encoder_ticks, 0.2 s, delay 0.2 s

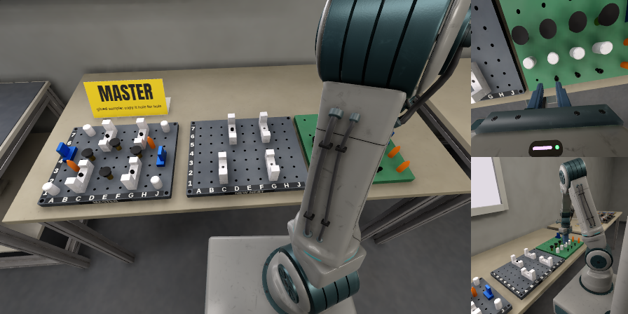R joints -21 17 -59 126 21 46 -49, 378 -192 112, 1 1 -100, -5 -100 -1, 24. Torso joints 493. Base. Head -1 54. Camera -4 149 645, 58 -1 -81, -1 -100 0
1811,2242,1375,3487,2290,2576,1487,24,493,0,0,2048,2038,2668

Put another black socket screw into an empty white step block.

1877,2251,1404,3490,2298,2562,1374,24,493,0,0,2048,2037,2667
